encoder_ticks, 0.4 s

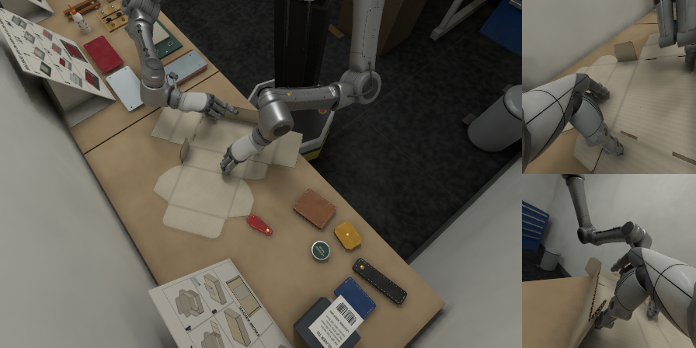R joints 40 41 -46 94 122 -61 -64, 524 -37 863, -25 51 -82, -9 83 54, 70, tips 9 -7 133, 16 111 135, 6 47 80, -11 43 71. L joints 27 22 -31 102 37 -71 12, 631 84 818, -6 -14 -99, -81 58 -3, 104, tips 9 7 133, 25 -112 135, 7 -113 135, -11 -113 131. Torso joints 740. Base. Camera 968 371 1654, -34 -22 -91, -44 90 -5
2506,2510,1529,3122,3435,1352,1321,70,9,-7,133,16,111,135,6,47,80,-11,43,71,2358,2302,1696,3214,2470,1238,2180,104,9,7,133,25,-112,135,7,-113,135,-11,-113,131,740,0,0,2048

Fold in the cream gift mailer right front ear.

2499,2515,1516,3146,3438,1364,1327,69,10,-6,134,16,113,135,6,47,81,-11,43,72,2359,2299,1690,3192,2483,1237,2174,89,10,6,133,25,-112,135,6,-108,138,-11,-113,131,739,0,0,2048
